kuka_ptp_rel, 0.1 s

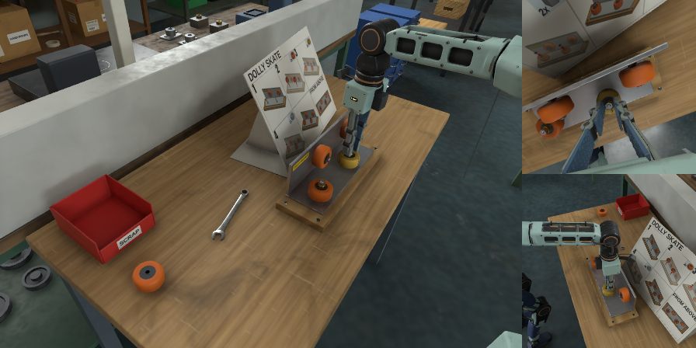R joints -91 -68 -113 60 -59 83 -5, 338 -561 94, 0 0 -100, -50 -87 0, 22. Torso joints 381. Camera 408 220 615, 16 -74 -65, -97 -25 5

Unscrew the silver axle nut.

PTP_REL {A1 -0.34, A2 0.63, A3 -1.34, A4 -0.06, A5 1.27, A6 -0.56, A7 11.33}
